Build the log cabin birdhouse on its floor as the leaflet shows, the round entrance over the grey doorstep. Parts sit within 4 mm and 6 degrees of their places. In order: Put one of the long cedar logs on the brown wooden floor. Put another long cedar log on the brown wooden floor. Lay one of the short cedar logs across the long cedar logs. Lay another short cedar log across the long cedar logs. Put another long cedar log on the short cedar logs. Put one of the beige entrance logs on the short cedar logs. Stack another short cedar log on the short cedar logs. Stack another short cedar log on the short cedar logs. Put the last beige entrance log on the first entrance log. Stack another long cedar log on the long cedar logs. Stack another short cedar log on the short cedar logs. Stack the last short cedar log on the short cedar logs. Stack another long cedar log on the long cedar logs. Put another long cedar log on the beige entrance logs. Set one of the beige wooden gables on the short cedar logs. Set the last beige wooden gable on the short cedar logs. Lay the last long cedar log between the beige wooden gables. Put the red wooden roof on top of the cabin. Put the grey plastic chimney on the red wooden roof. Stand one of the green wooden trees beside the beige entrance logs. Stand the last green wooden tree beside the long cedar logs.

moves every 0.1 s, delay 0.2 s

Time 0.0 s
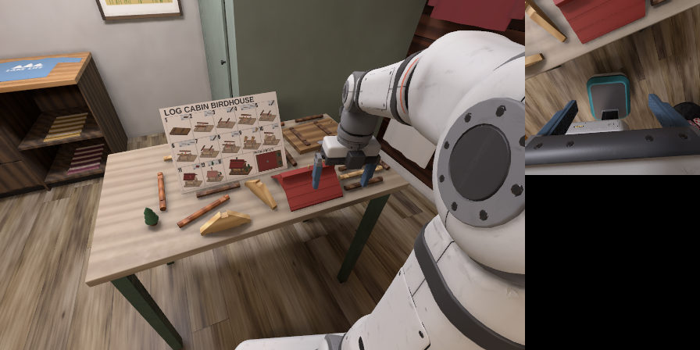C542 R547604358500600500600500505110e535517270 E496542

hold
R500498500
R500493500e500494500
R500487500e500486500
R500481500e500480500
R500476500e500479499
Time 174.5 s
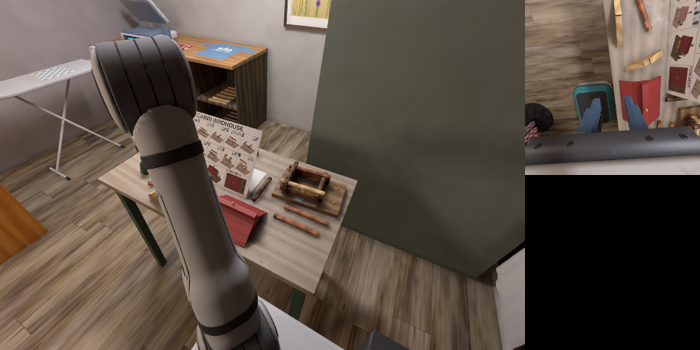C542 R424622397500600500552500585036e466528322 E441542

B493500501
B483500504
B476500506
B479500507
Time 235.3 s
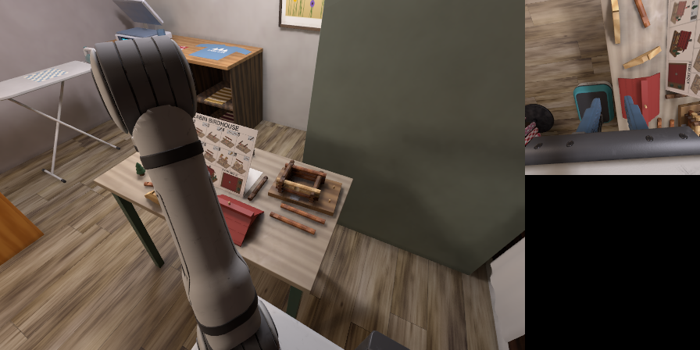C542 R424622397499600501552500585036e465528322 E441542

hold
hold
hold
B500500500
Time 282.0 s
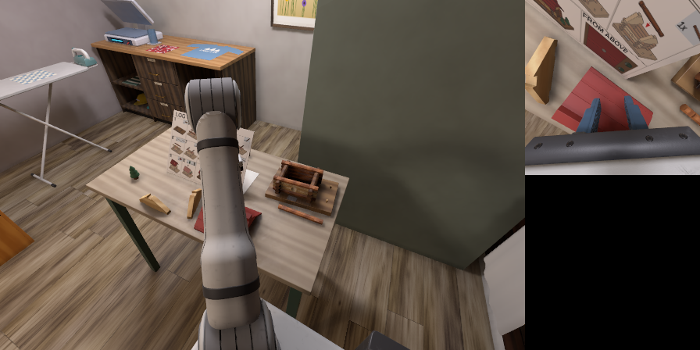C542 R464672425501600500597499523036e476552356 E441542

R444507498500516500500
R455507498500512500500
R469507498500508501500
R482506499500505501500
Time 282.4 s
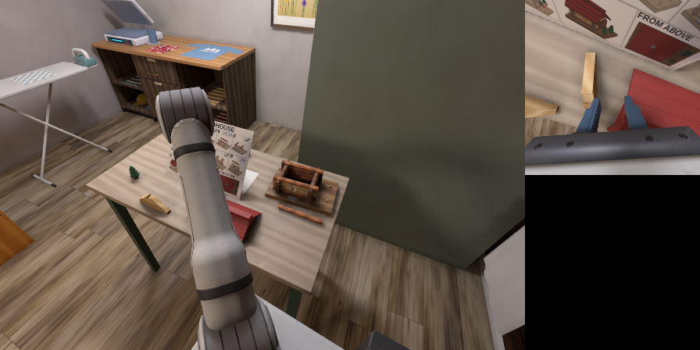C542 R438675424501600500600499496036e462558356 E441542

R493504499
hold
hold
hold
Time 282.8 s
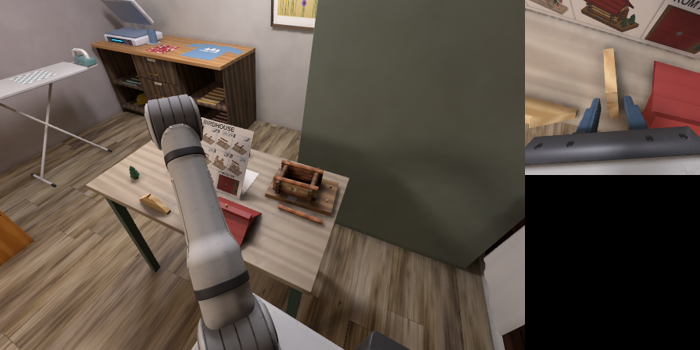C542 R429678424501600500599499487036e457561357 E441542

hold
hold
R499504500
R499510500
R499516499
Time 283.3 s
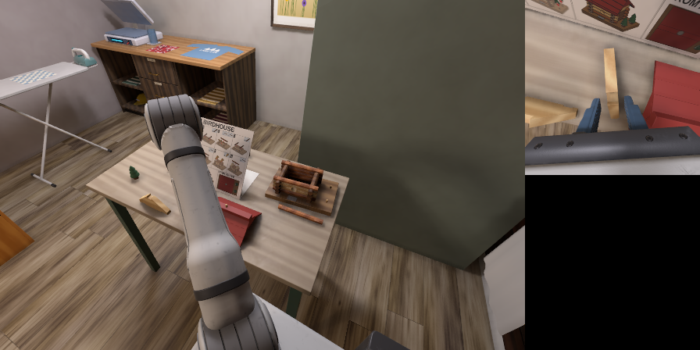C542 R429678424500600500599500488036e457561357 E441542

R500519499
R500517499
R500513500
R501509500
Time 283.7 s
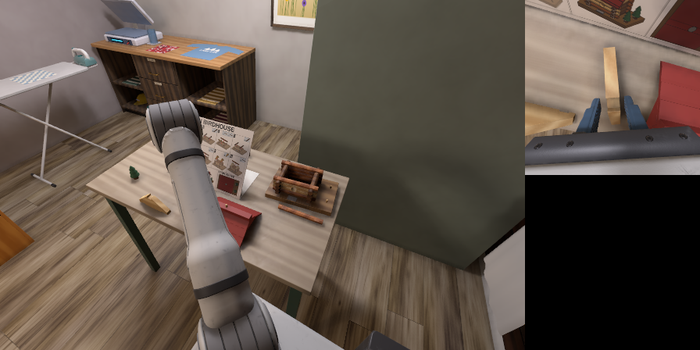C542 R428685423500600500599500488036e456564359 E441542

R501507500500501500474
hold
hold
R500500500
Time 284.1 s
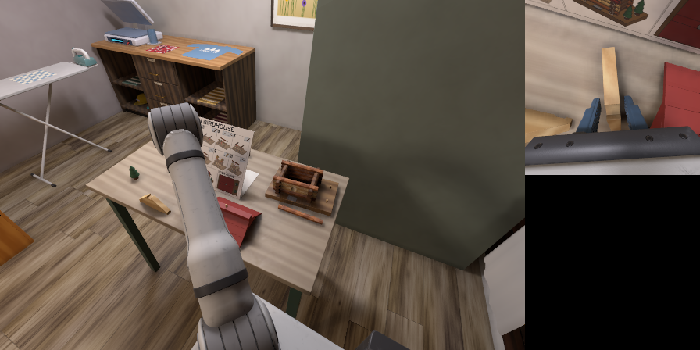C542 R429688423500600500599500487036e455567360 E441542

hold
hold
R500499500
R500491500
R500479499
